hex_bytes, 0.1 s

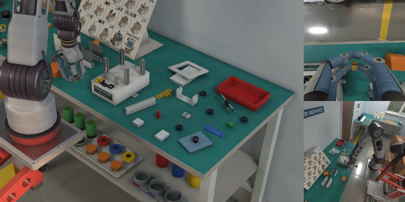R -286 1040 1548, 0 100 0, -75 0 66, 0, tips 18 -7 143, 18 2 141, -18 12 145, -18 -11 145. Base. Camera 1100, 1 59 80, 100 -2 0

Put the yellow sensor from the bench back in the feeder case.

7E37A673E7F17FD7FFFFF800800800800800800800800800800800800800800800
